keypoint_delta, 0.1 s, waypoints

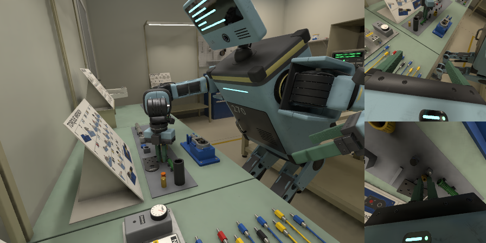R -101 348 669, 0 100 0, 96 1 -28, 11. L 253 173 352, -57 58 59, 72 0 69, 110. Base. Camera 368, -2 28 96, 100 6 0

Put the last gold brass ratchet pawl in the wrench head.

R499496500513500497491500503 L499499499501499502501502502 B500500500
